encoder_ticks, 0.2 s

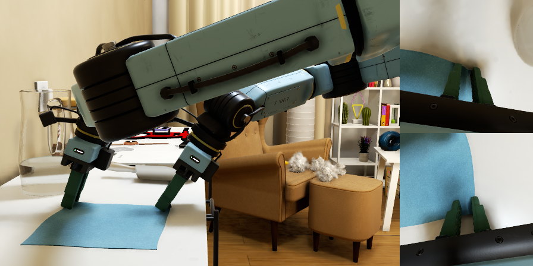R joints 75 -4 -99 77 -128 56 -127, 467 182 836, 40 39 -83, 66 -75 -3, 18. L joints 66 33 -71 70 50 -85 77, 598 297 835, 25 24 -94, 67 -74 -2, 18. Torso joints 254. Camera -109 669 1069, 70 -70 -14, -71 -71 0
2905,1998,926,2929,587,2680,603,18,2805,2419,1243,2839,2613,1082,2922,18,254

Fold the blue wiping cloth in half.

2903,1998,924,2919,599,2680,590,9,2804,2412,1241,2826,2616,1083,2916,9,253
